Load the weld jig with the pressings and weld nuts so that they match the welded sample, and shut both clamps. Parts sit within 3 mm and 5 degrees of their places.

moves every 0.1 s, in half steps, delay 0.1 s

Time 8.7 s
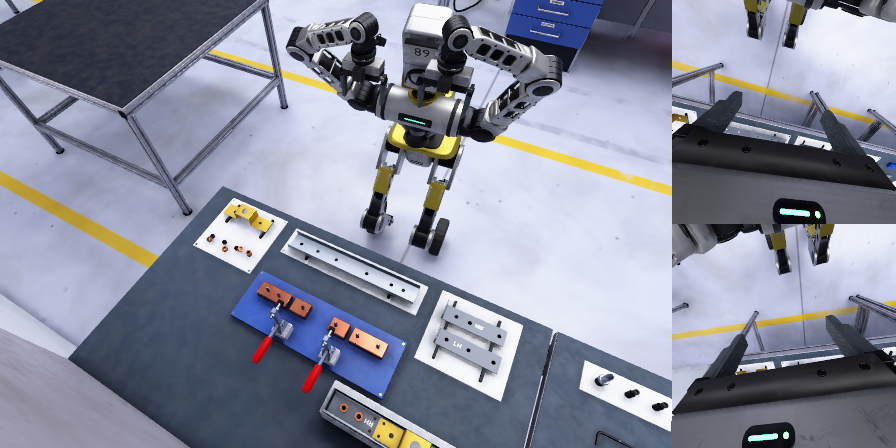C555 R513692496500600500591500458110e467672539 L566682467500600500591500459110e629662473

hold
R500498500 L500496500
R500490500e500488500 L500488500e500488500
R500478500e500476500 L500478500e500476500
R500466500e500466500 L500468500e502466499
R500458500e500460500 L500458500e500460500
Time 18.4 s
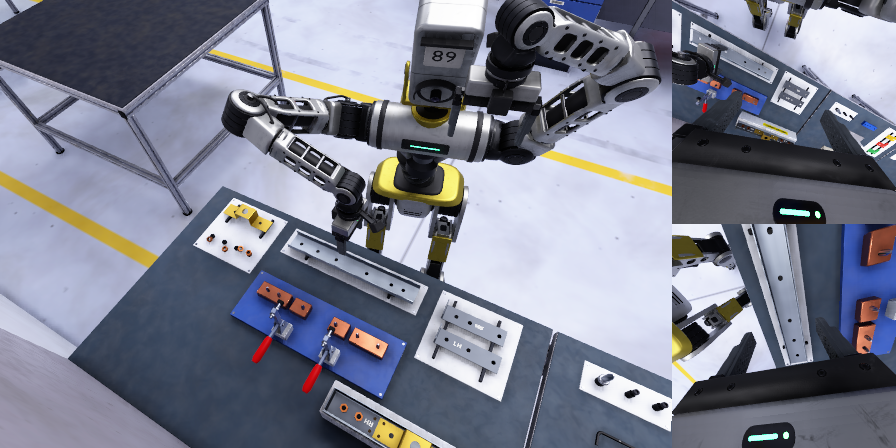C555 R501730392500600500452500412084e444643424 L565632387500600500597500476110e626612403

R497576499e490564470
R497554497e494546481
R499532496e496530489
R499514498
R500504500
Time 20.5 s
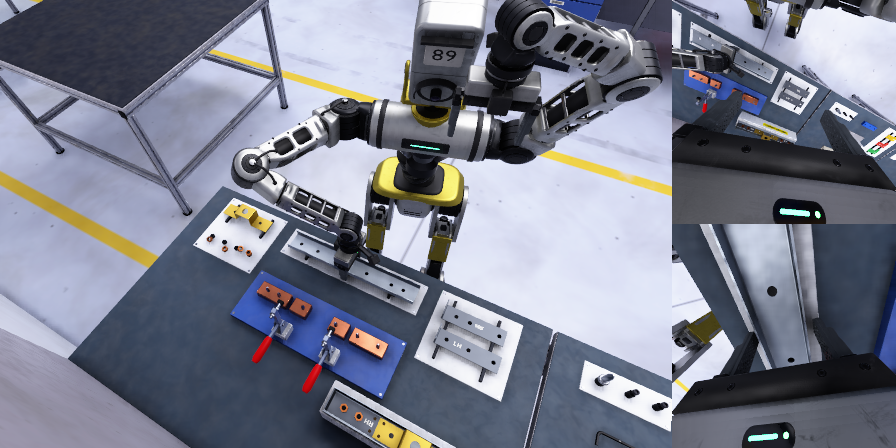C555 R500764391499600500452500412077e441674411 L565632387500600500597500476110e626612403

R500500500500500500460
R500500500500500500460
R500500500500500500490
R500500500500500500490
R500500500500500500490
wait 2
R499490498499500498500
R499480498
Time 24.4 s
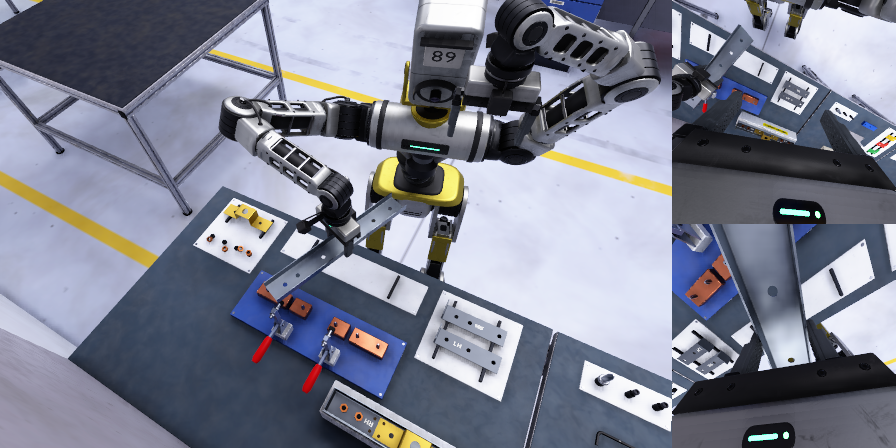C555 R494715380500600500439500580058e439648426 L565632387500600500597500476110e626612403

R495498491500538500500e504494499
R495500491500536500500e504496499
R495500491500536500500e504496499
R497500491500538500500e503496497
R497504491500538500500e503496497
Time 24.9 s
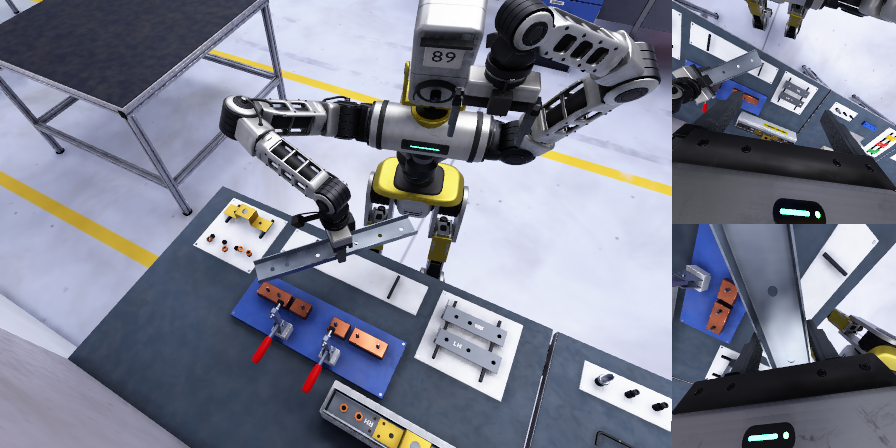C555 R493716377500600500472500596058e440647425 L565632387500600500597500476110e626612403

R495506491500538500500e505496496
R495508491500538500500
R495508491500538500500
R496512493500536500500
R498514492500536500500
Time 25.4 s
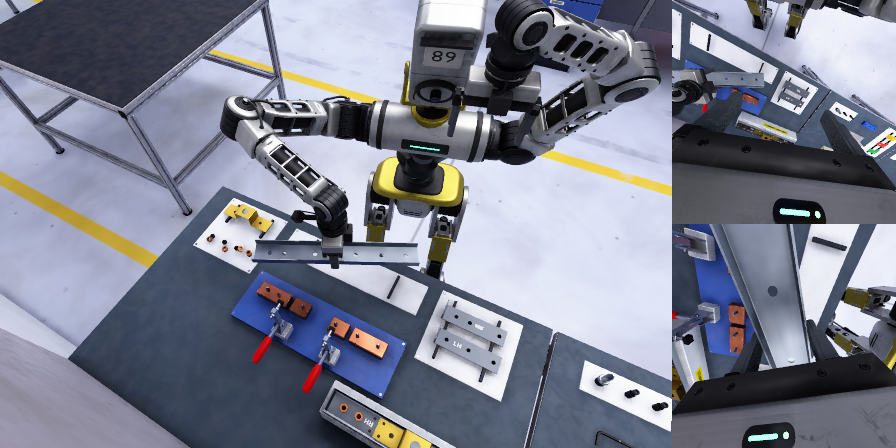C555 R491719375500600500508500600058e441646424 L565632387500600500597500476110e626612403

R498514492500538500500
R495514491500538500500
R495516491500532500500
R495516491500526500500
R497516491500518500500
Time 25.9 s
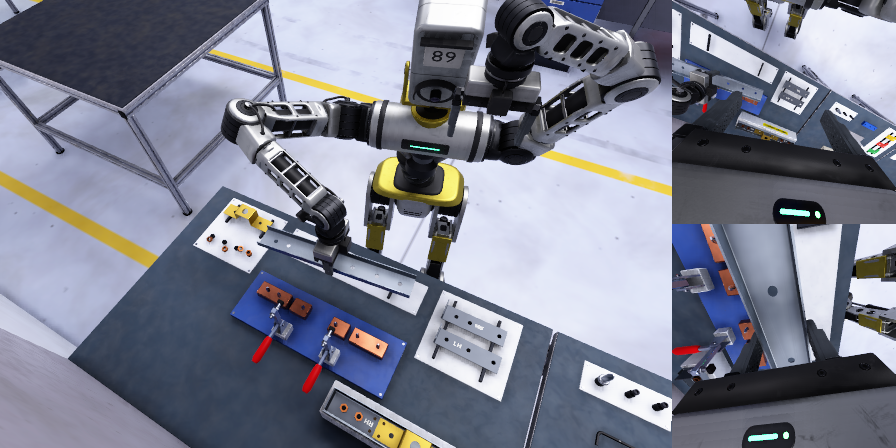C555 R490724373500600500541500591058e442647422 L565632387500600500597500476110e626612403

R498514492500510500500
R499508496500504500500
hold
R500496500
hold
R500498500
R496500495
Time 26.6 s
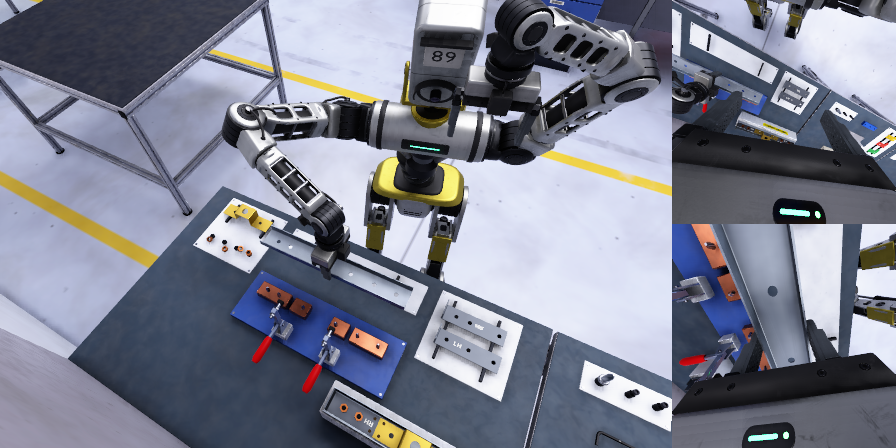C555 R490727371501600500547500588058e442648421 L565632387500600500597500476110e626612403

R494504489500502500500
R489512478
R485520467
R480528458
R479532454499502503500e514514472
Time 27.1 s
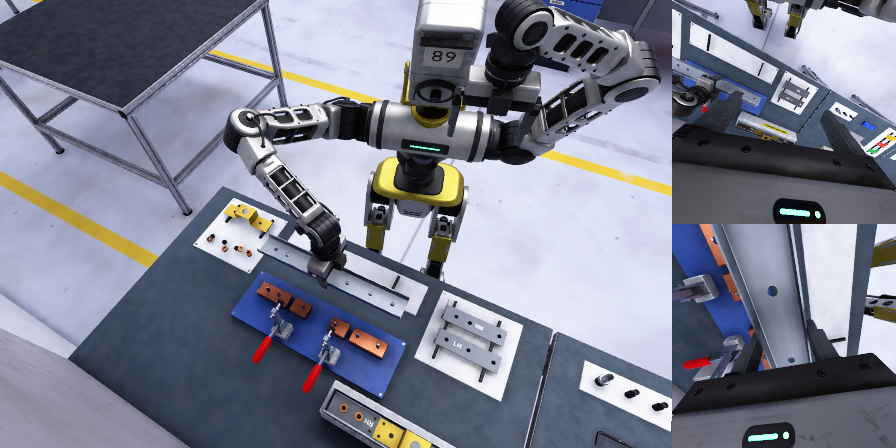C555 R487731365501600500548500588058e443651418 L565632387500600500597500476110e626612403

R477534455e514516472
R475534456e512522473
R476540459e510528473
R480544465e510530473
R485542473e510528478
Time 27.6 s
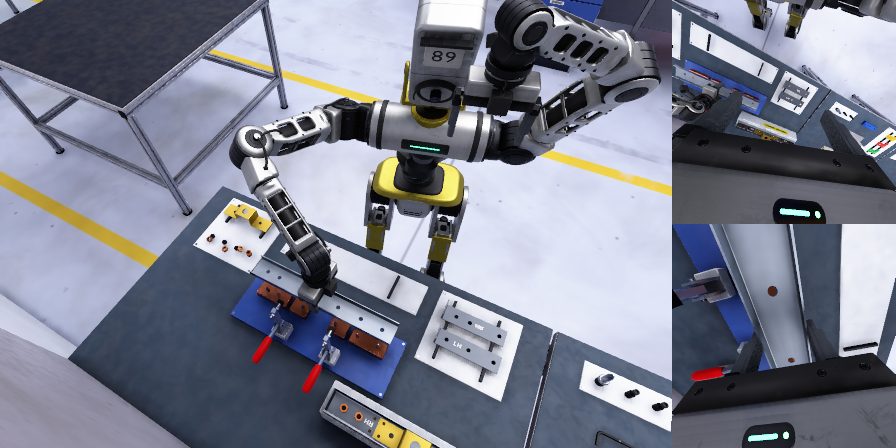C555 R480743354500600500548500587058e446657411 L565632387500600500597500476110e626612403

R489536478e509522482
R493526485
R495514491
R499504496
hold
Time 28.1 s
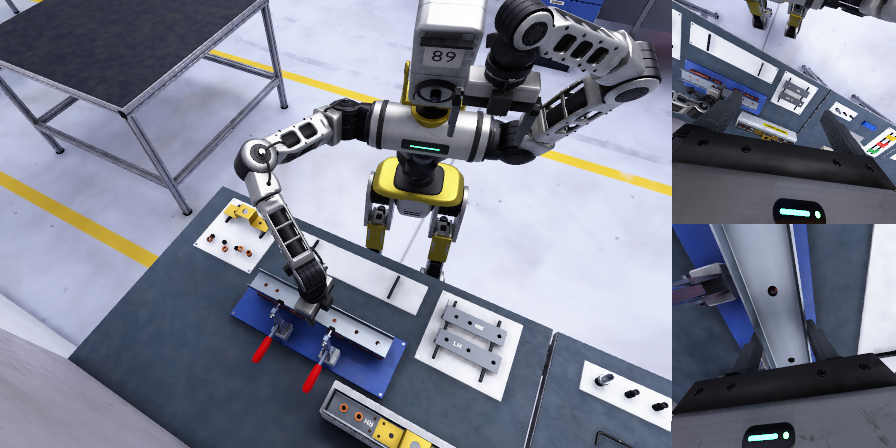C555 R478751349500600500549500587058e448663406 L565632387500600500597500476110e626612403

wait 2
R500496500
hold
R502498499
R504500501
R504502499
R502502499
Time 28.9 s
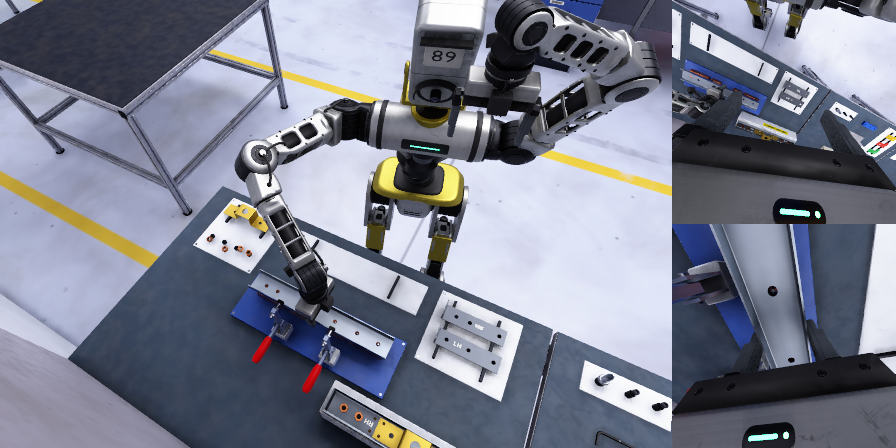C555 R478752349500600500548501587058e448663406 L565632387500600500597500476110e626612403

R500504500
R500504500
R500506500
R500508500
R500508500
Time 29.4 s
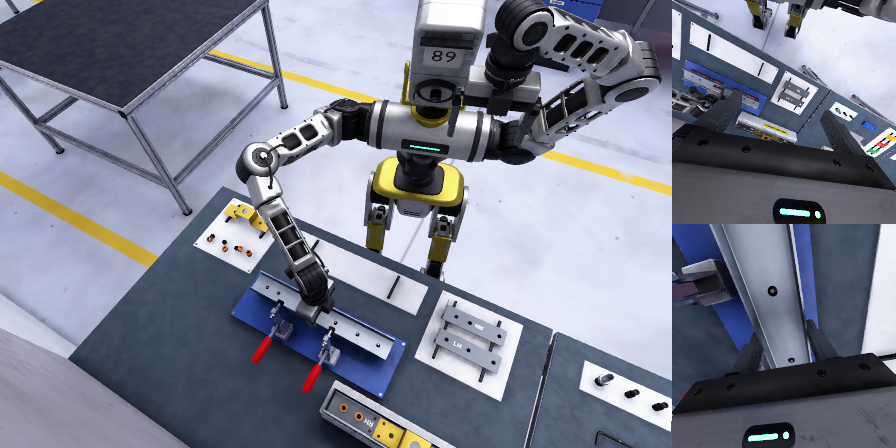C555 R479754349500600500548500588058e449664405 L565632387500600500597500476110e626612403

R500508500
R501506502
R501506502e496510501
R503504501e496518499
R502502499e494516502
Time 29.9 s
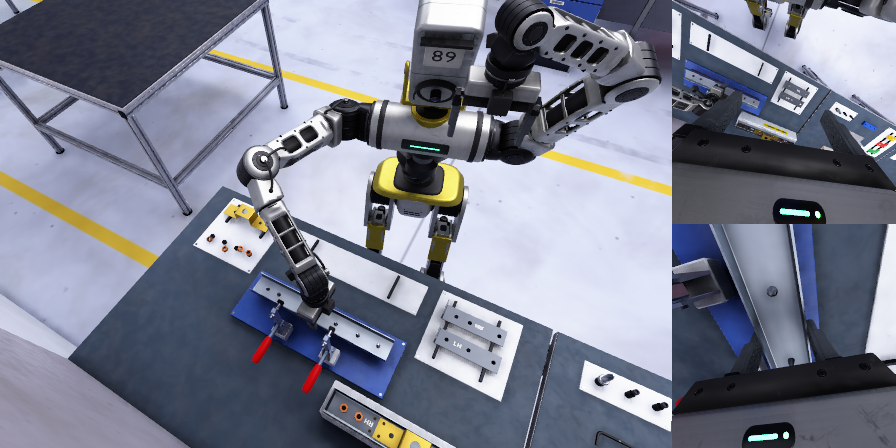C555 R479757349499600500548501588058e449666405 L565632387500600500597500476110e626612403

R502502499
R502502499
R502502499
R502502499
R502502499
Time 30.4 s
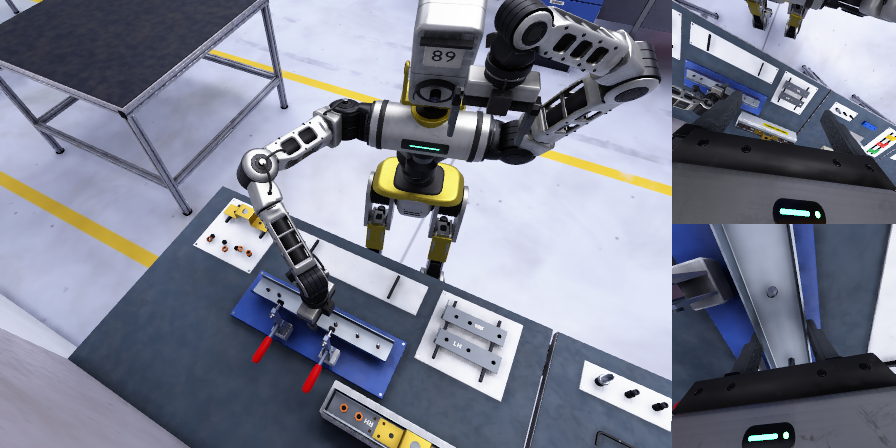C555 R479758349500600500548500588058e448669405 L565632387500600500597500476110e626612403

R502504499
R500506500
R500508500
R500498500500500500500
hold
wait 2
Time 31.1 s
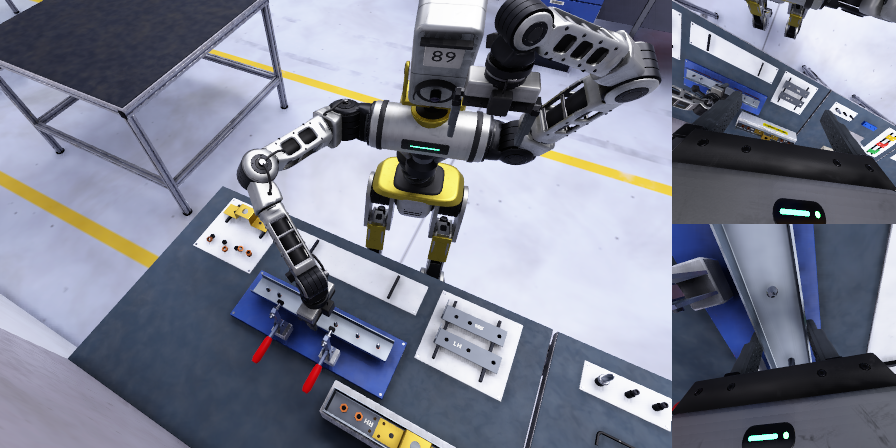C555 R479758349500600500548500588058e448669405 L565632387500600500597500476110e626612403

hold
hold
hold
R500500500
hold
R500502500
hold
hold
hold
R500496500
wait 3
R500500500500500500516
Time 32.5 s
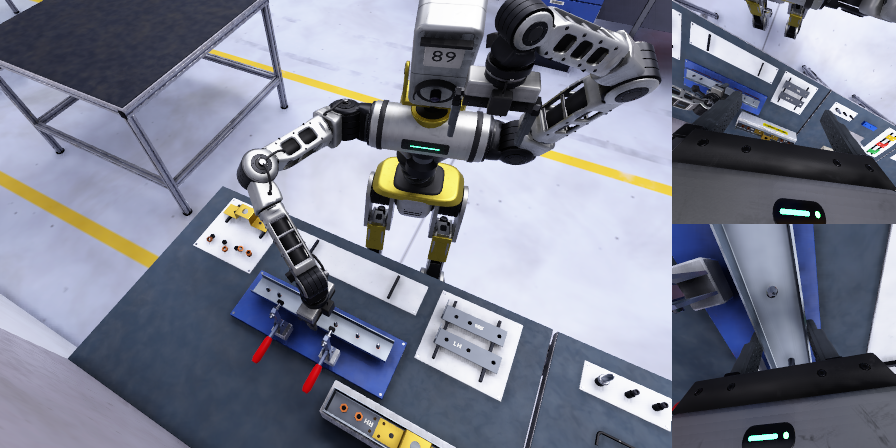C555 R479758349500600500548500588058e448669405 L565632387500600500597500476110e626612403

hold
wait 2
R500498500
R503494501
R503480501
R501456502
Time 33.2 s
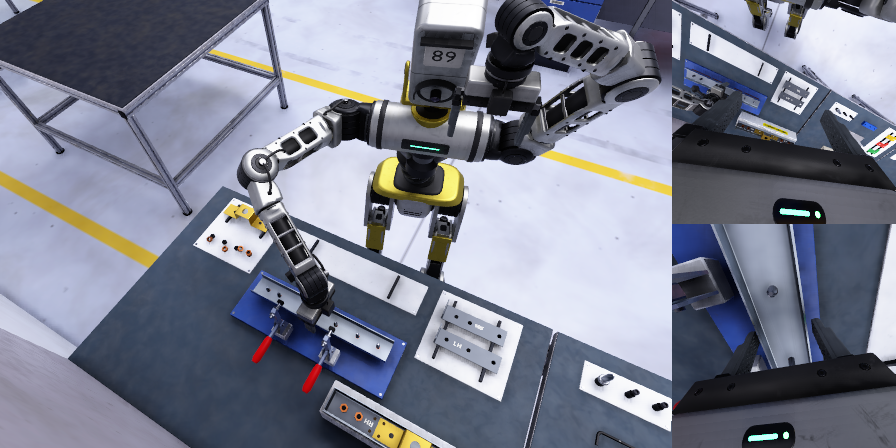C555 R479757349500600500548500588074e448669405 L565632387500600500597500476110e626612403

R504438505
R510438518
R515452527
R513470525
R508484518
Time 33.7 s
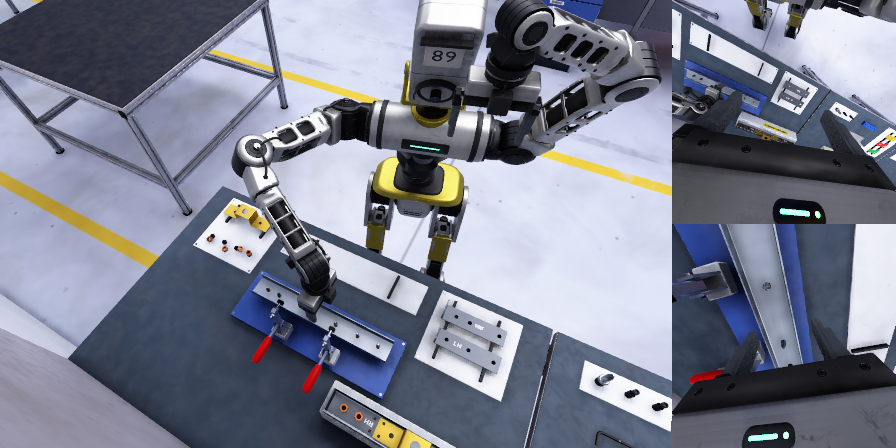C555 R481744352500600499548500588074e445662409 L565632387500600500597500476110e626612403

hold
hold
hold
R507500502500496500500
R516498503500490500496
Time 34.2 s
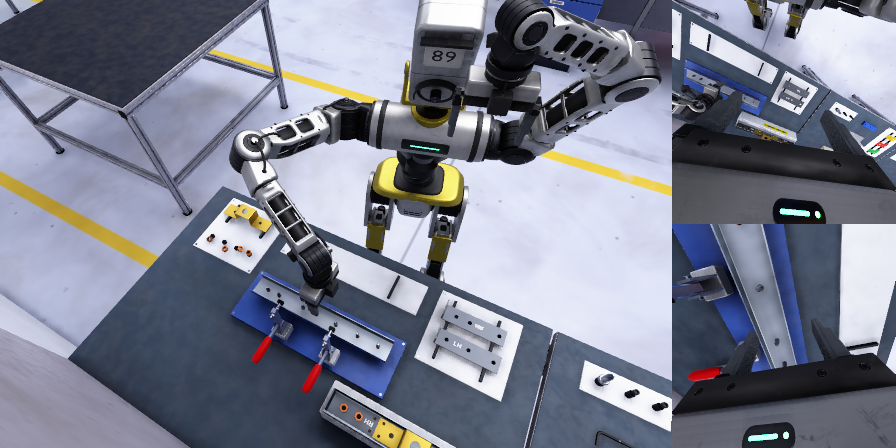C555 R482742355500600500548500588074e445660411 L565632387500600500597500476110e626612403

R527496506500482500500
R539494508500474500495
R550492511500468500500
R557492513500464500496
R559492512500462500500
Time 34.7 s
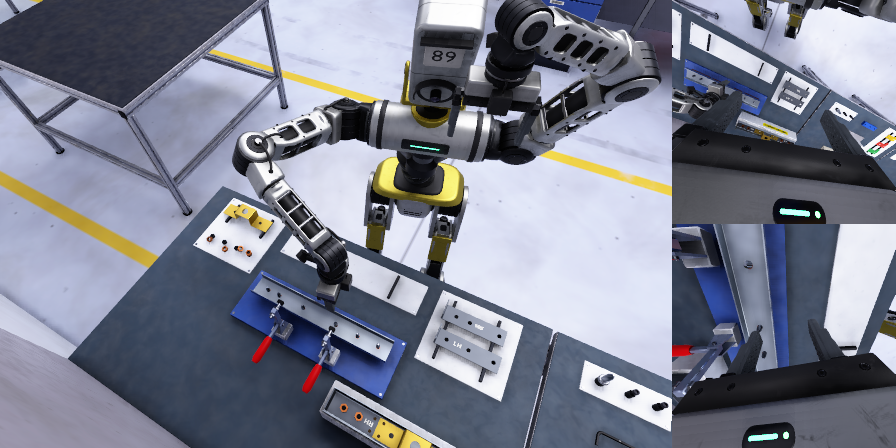C555 R492741357500600500528500596061e447659408 L565632387500600500597500476110e626612403

R558494508500462500496
R561496505500462500500
R563498500500462500497e537494471
R562500496500462500500
R559502495500464500497
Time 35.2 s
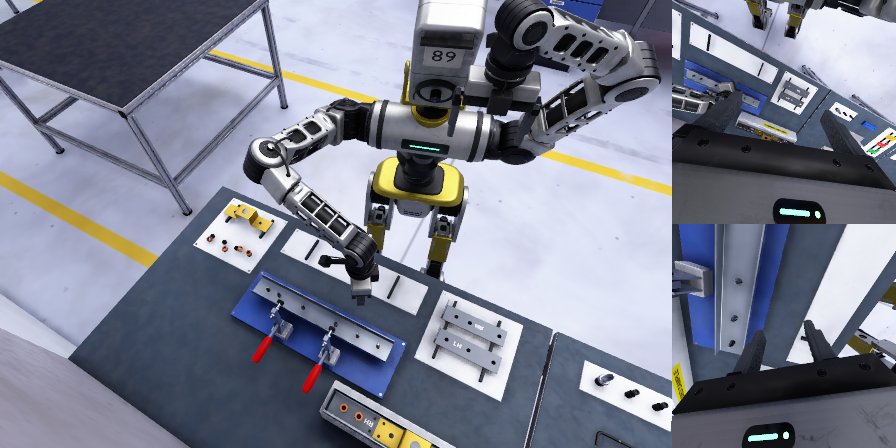C555 R508739358500600500492500600054e455658402 L565632387500600500597500476110e626612403

R561504495502464499500
R565502493500462500496
R568502495500462500500
R568502495500462500497
R565504493500462500500
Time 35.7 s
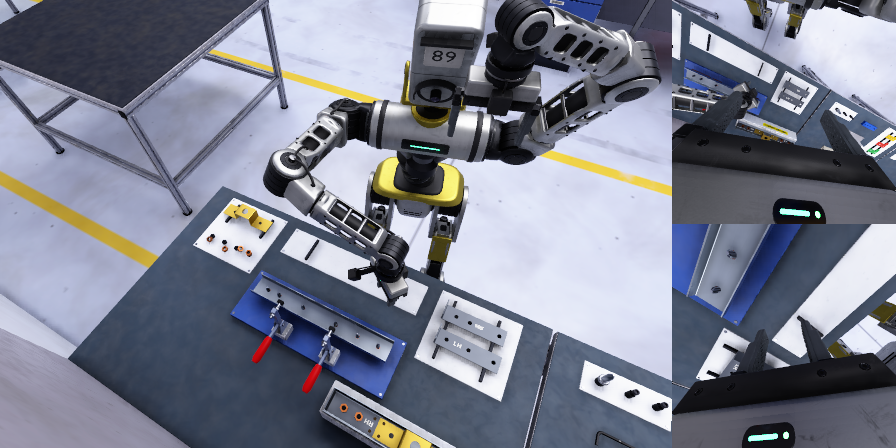C555 R525740357499600500459499591044e467660393 L565632387500600500597500476110e626612403

R565504493499462498497
R565502493499462498500
R568502495500462500497
R566502495500462500500
R566504495500462500497
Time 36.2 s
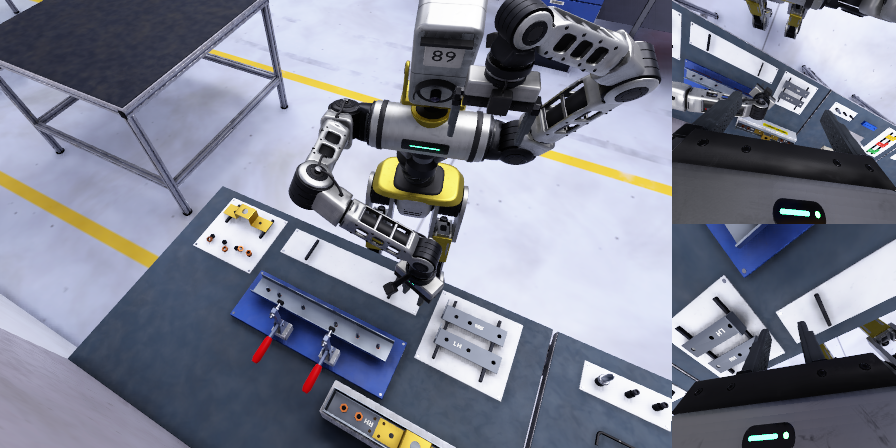C555 R543741355500600500429499571038e481663387 L565632387500600500597500476110e626612403

R570508496500464500500
R574516495499466498500
R565534493499478498500
R553548493498490501500
R534542495498496501500
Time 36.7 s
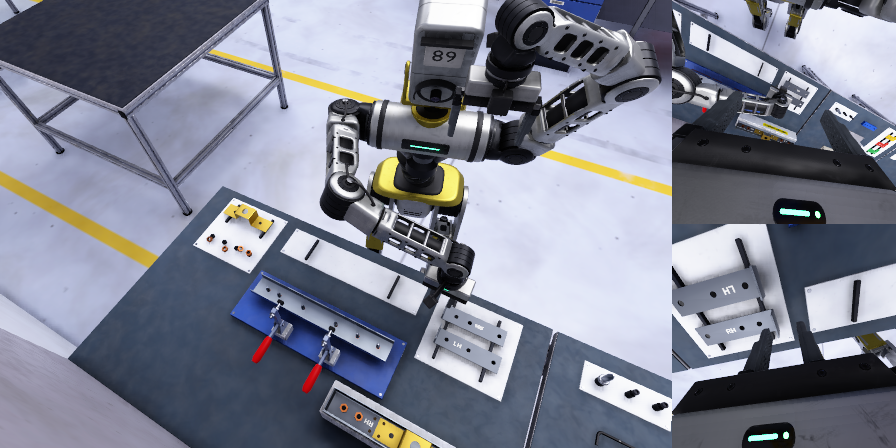C555 R561746354500600501413499549035e497669384 L565632387500600500597500476110e626612403

R520526498
R508512499
hold
hold
R499500498
hold
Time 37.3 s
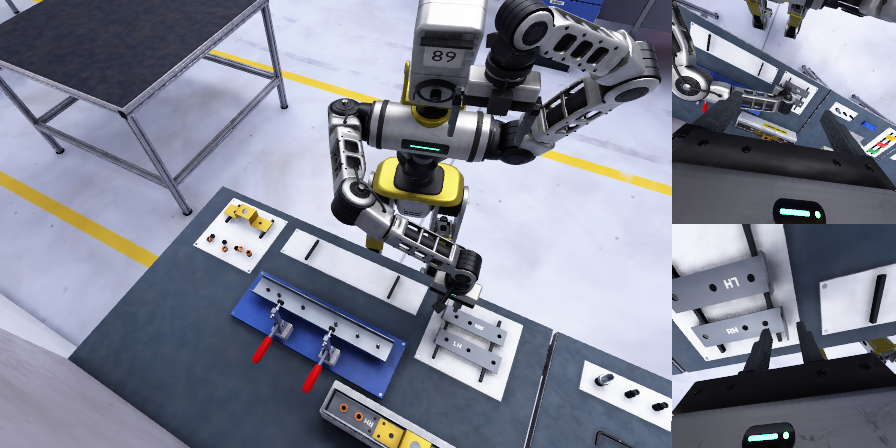C555 R565751353499600500412500548035e503674383 L565632387500600500597500476110e626612403

hold
R501504502
R501508502500500500496
R499516503
R499522503500500500497
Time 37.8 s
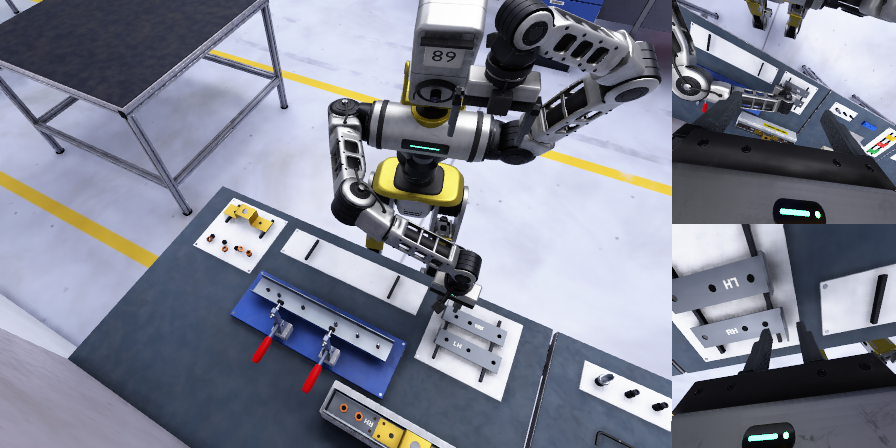C555 R565752353500600500412500548031e503675383 L565632387500600500597500476110e626612403

R501528502
R501532502499500498497
R501530502
R501526502
R501518502
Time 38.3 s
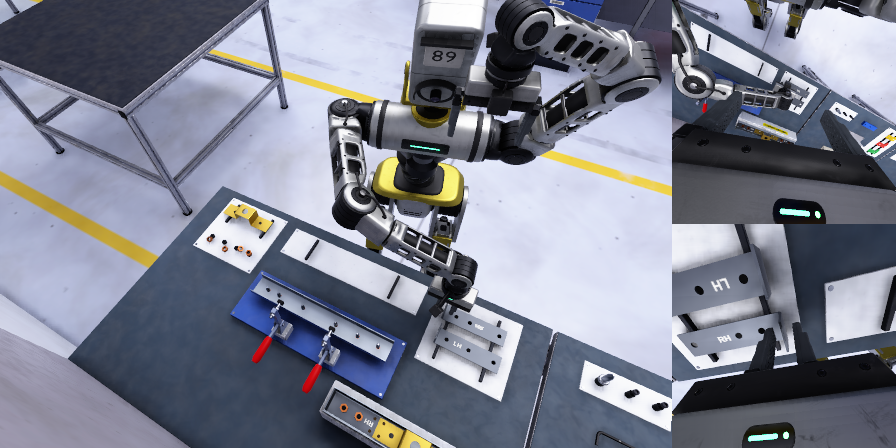C555 R565759354500600500412500548025e504679383 L565632387500600500597500476110e626612403

R501510502
R500504500
hold
hold
R502500499500502500475
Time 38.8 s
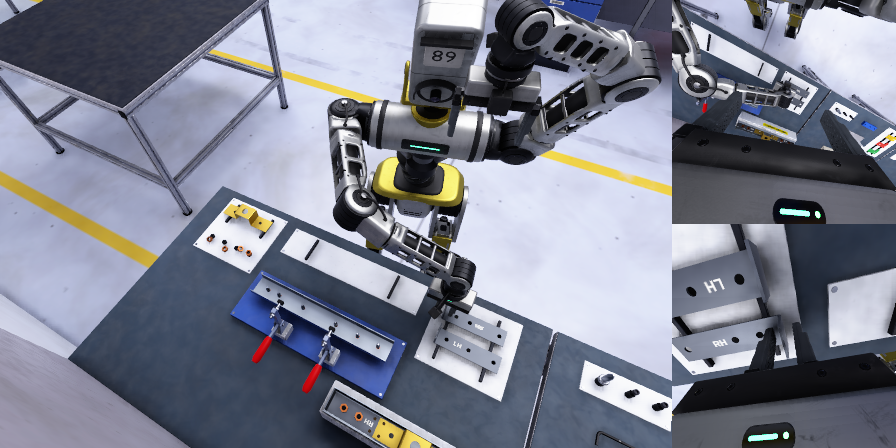C555 R565762354500600500412500548025e504680383 L565632387500600500597500476110e626612403

hold
hold
hold
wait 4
R498490501
R496476501
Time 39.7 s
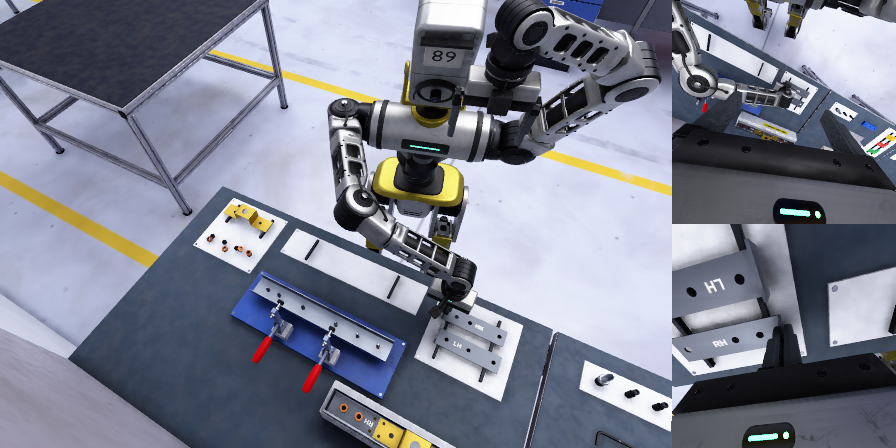C555 R565762354500600500412500548003e505680383 L565632387500600500597500476110e626612403

R496452499
R492434501
R470428504
R446436507
R422460511
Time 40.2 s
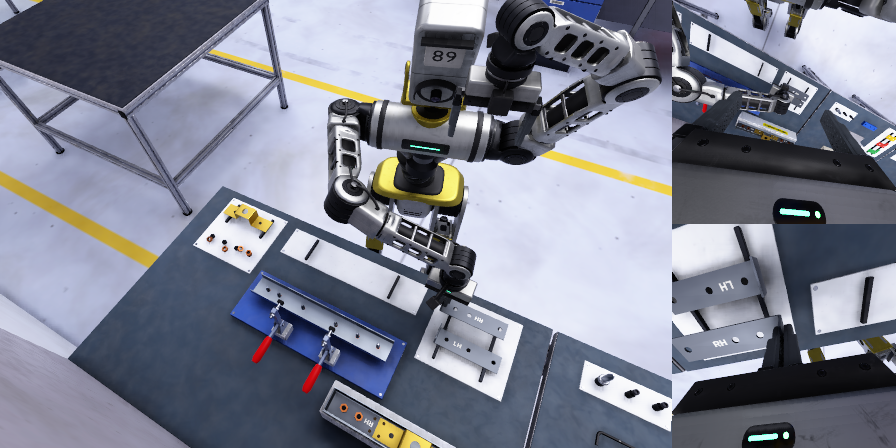C555 R560748355500600499412500548003e499672384 L565632387500600500597500476110e626612403

R408484515e415470515
R400496516
R400498516
R402498515
R402498515
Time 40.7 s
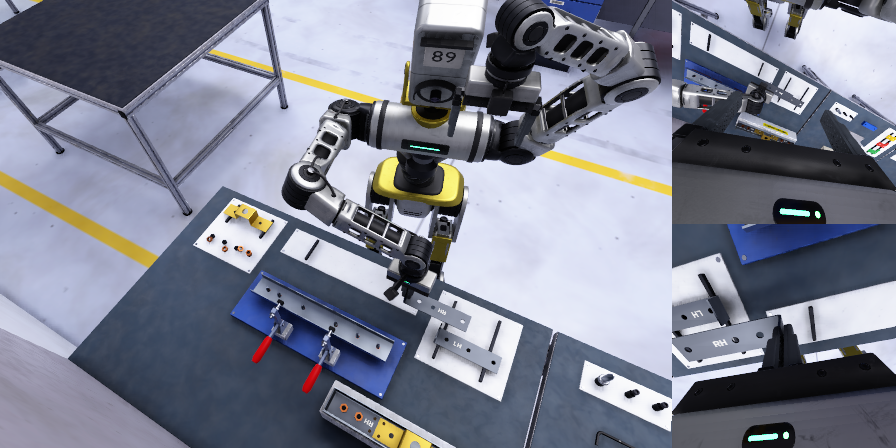C555 R535744359500600500412500548003e476665388 L565632387500600500597500476110e626612403

R402498515
R402498515
R402498515
R404498517
R404498517e438496556
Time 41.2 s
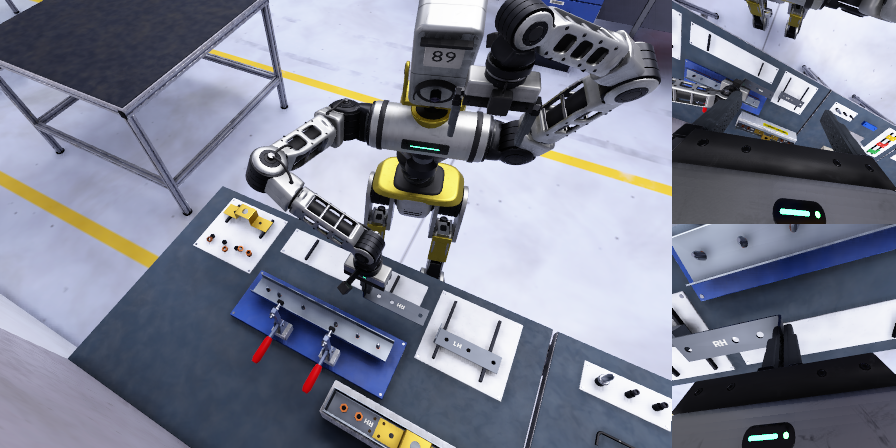C555 R509744363500600500412500548003e455663400 L565632387500600500597500476110e626612403

R404500517e443496559
R404500515
R404502517
R404502517
R404502517500498500500
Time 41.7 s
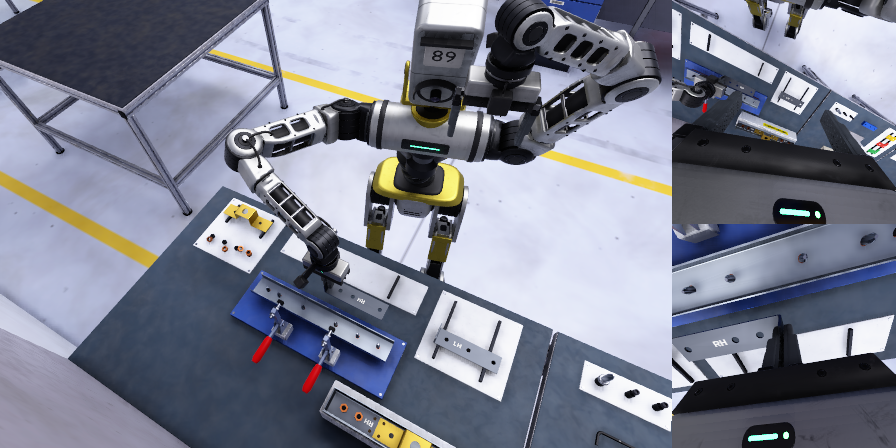C555 R483744367500600500412500548003e439664416 L565632387500600500597500476110e626612403

R402500515
R404498515
R405498512e478506554
R404498508e483504545
R404496510
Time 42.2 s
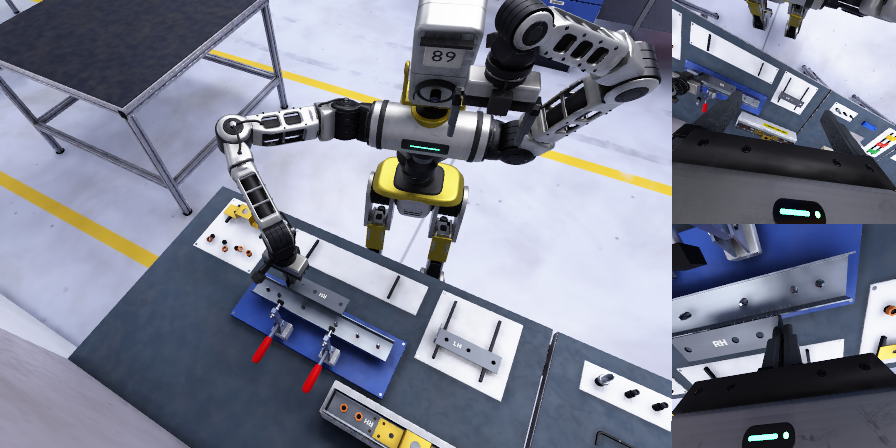C555 R457744371500600500412500547003e430667433 L565632387500600500597500476110e626612403

R406498514
R415508511
R430518506e493524517
R454520502
R475518500
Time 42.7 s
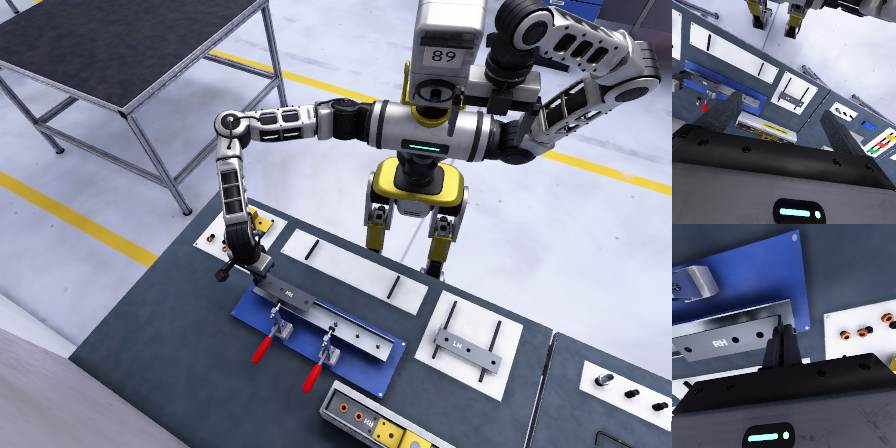C555 R435747374500600500412500548003e427671442 L565632387500600500597500476110e626612403

R491508499
R497502499
hold
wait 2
R502500499
R502502499
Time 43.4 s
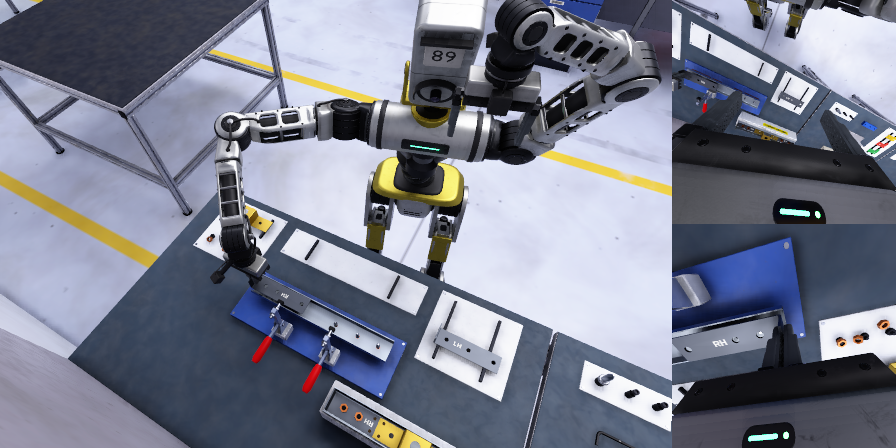C555 R433749374500600500412500548003e427672442 L565632387500600500597500476110e626612403

R500506500
R500508500
R501510502
R501510502
R500510500
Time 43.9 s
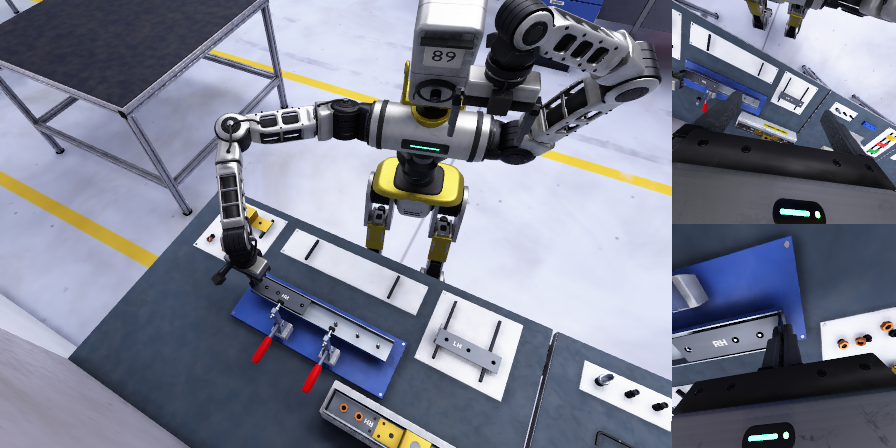C555 R433751374500600500412500548003e427673442 L565632387500600500597500476110e626612403

R499508498
R500508500
R501508502
R501508502
R500506500
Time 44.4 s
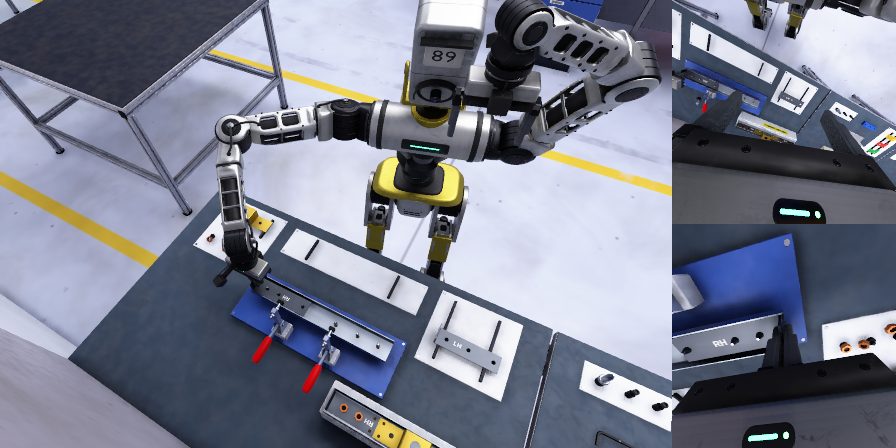C555 R433754374500600500412500548003e427674441 L565632387500600500597500476110e626612403

R500504500
R500504500
R498504501
hold
R498502501
hold
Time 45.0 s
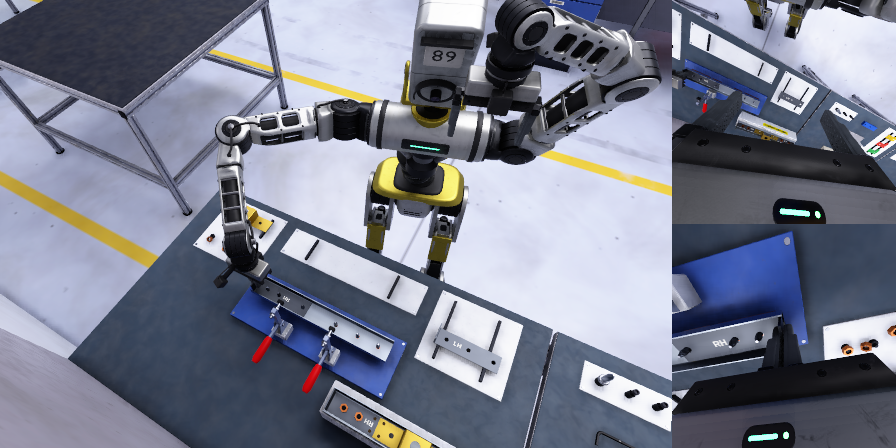C555 R433755374500600500412500547003e427674441 L565632387500600500597500476110e626612403

hold
R500500500
hold
hold
hold
R500498500
hold
hold
hold
R500500500500500500515
R500500500500500500514
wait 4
R500498500
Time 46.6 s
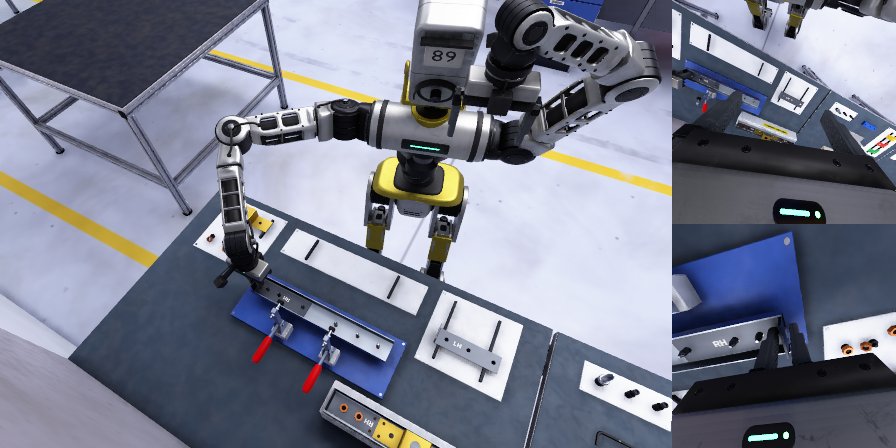C555 R433755374500600500412500548017e427674441 L565632387500600500597500476110e626612403

R500492500
R498482501
R498464501
R500452500
R502460499
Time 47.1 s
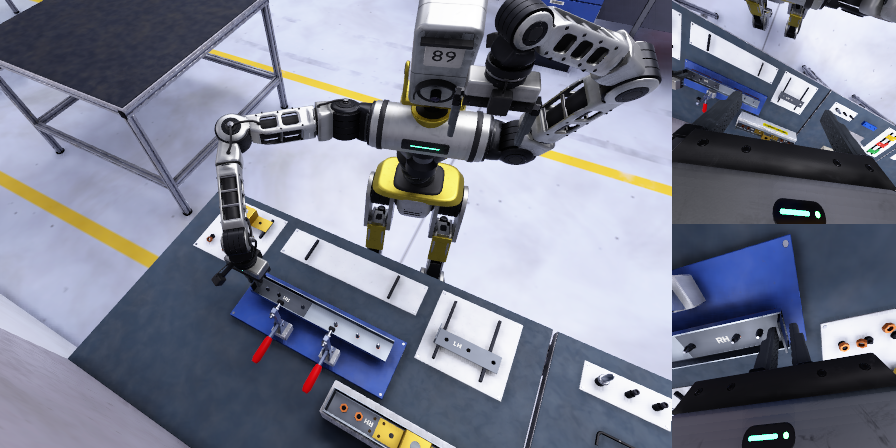C555 R432751374500600500412500548017e427673442 L565632387500600500597500476110e626612403

R500476500
R500490500
hold
hold
R498500507500500500503 L499508496
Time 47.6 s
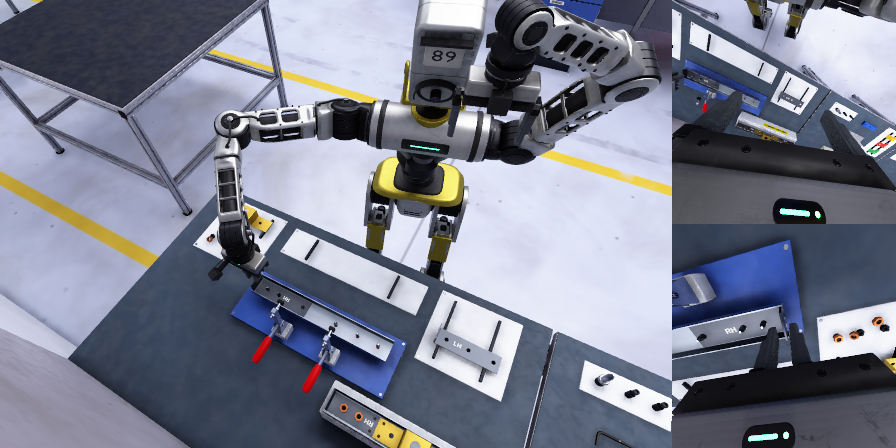C555 R433745374500600500412500548017e427672443 L565632387500600500597500476110e626612403

R495500516500500500508 L499520492500502500494
R490498528 L499536484
R490498541500500500508 L496550476500504500492
R486496553 L497570465500506500500e517518475
R482494561500500500509 L496584457500508500492e518522471
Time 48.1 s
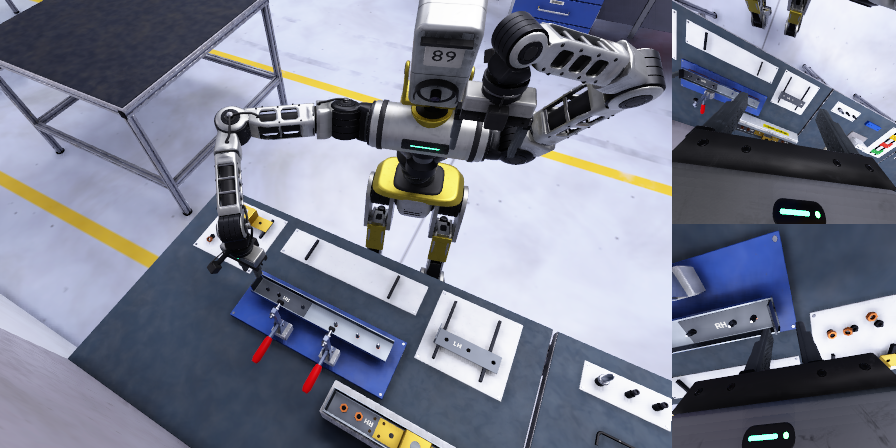C555 R431744380500600500412500548033e425673450 L565639384500600500597500474096e628614400

R481494565 L493592454500508500500e514524466
R483496564502500499508 L491592453500506500492e508524461
R483498564 L491592453500506500500e504526461
R483498564502500499508 L493592452500508500492e504528461
R483496563 L493592454500508500500e500530462
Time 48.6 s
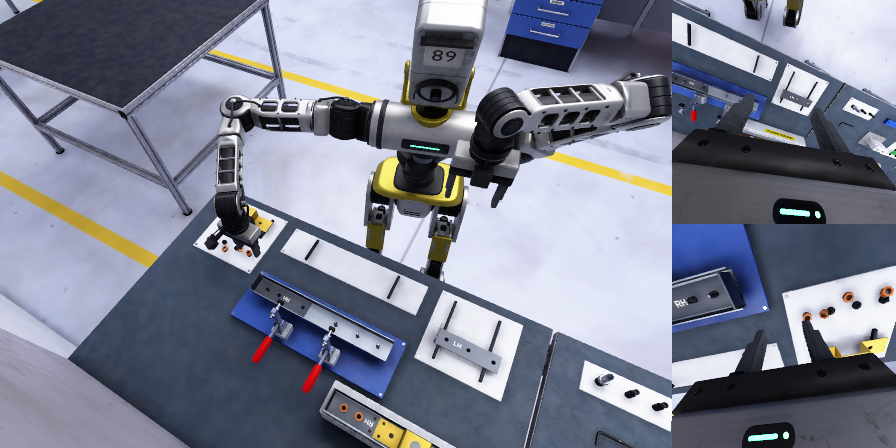C555 R427743397500600500412500548050e425678468 L563663371500600500595500468080e631620391

R483496563500500500509 L491592454498506501492e496530463
R481496563 L491594454498506501500e494530462
R481496565500500500508 L492594456500508500492e491530461
R481496563 L494594456500508500500e488532462
R483498564502500499508 L494592456498508501492e486536463
